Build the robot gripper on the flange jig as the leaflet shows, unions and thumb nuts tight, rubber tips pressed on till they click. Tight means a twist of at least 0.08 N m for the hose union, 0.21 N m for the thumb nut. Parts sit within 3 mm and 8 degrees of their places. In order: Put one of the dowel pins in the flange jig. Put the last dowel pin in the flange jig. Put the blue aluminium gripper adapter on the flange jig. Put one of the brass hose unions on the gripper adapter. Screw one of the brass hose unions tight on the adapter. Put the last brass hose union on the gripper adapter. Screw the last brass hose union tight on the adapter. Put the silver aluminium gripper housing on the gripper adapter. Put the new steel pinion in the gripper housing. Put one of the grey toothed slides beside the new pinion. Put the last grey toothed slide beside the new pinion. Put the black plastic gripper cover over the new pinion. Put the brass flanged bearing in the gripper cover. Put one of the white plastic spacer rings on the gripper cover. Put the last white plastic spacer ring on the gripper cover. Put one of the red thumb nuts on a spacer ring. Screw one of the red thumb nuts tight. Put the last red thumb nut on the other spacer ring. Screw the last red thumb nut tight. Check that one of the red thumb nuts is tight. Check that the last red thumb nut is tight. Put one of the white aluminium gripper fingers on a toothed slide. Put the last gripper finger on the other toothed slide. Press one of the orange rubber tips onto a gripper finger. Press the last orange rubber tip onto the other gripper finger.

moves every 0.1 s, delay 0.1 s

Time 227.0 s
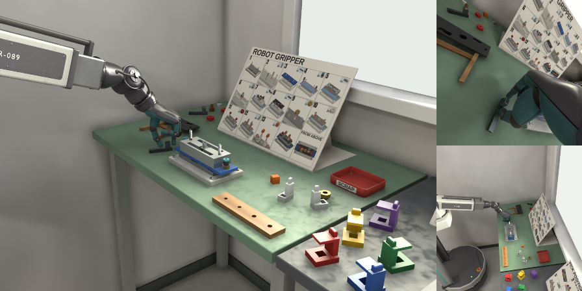C522 R465625563499600500595501532007t515529622i515565623m506536587r492531579l482532570e424566534

hold
Rt500505500
Rt500504500i500501500
Rt500504500
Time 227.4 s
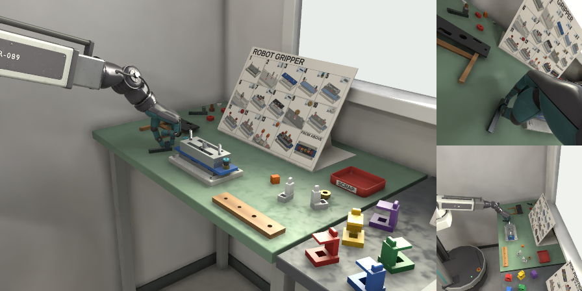C522 R465625563499600500595501532000t515534622i516563622m506536587r492531579l482532570e424566534

Rt500499500
Ri500501501
hold
Rt501505498i500502500m500500499r500500499
Rt500502500m501500500
Rt500504500i500497499m500500501
Ri500495499m500500501
